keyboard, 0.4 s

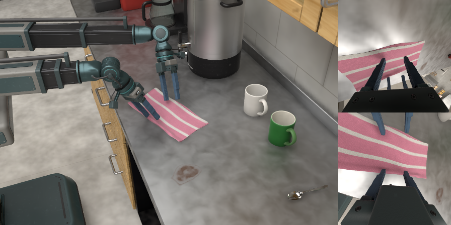R -99 858 1062, 50 87 5, 66 -34 -67, 52. L -24 850 1157, 13 83 -54, 69 -47 -55, 52. Camera 890, -2 62 78, 100 4 0

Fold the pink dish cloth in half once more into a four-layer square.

R> d10 f3 w10 i15 e1 j8 L> d6 f10 s5 i4 e8 j4
